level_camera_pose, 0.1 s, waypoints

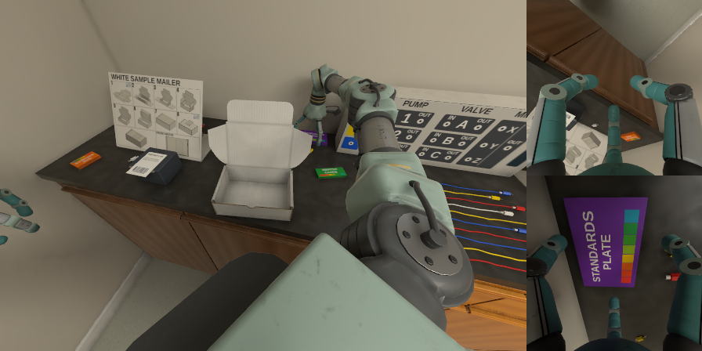R 218 452 706, 1 100 3, -67 3 -74, 133, tips 0 -74 147, 64 37 147, -64 37 147. L -516 339 179, 10 98 16, -60 19 -77, 50, tips 0 33 146, 29 -16 147, -28 -17 146. Base. Head -41 46. Camera 486, 0 72 69, 100 0 0
R555613427501600503433503426133t500500500i500500500m500500500 L371585295510598516440519423050t500500500i500500500m500500500 B500500500 E500500

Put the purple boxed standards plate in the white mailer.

R555618427501600502434503425132t500501500 Li499501500
